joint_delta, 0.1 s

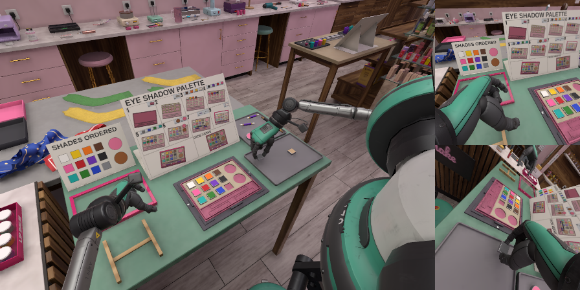R joints -22 63 11 102 95 -61 -62, 361 -385 44, 0 0 -100, 56 83 0, 11, tips 15 28 124, 15 65 126, 7 44 67, -10 41 60, -21 41 54. L joints 65 40 -81 84 -90 34 -156, 539 31 108, -20 -53 -82, -94 35 0, 45, tips 15 -6 124, 15 -87 126, 6 -44 74, -10 -40 66, -22 -39 59. Torso joints 382. Base. Camera 171 262 658, 39 -65 -66, -85 -53 3

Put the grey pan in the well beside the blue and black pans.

R529506466526485504530489t501506499i501494498m500501499r500500500l500500500 L500500500499500500499500t500500500i500500500m500500500r500500500l500500500
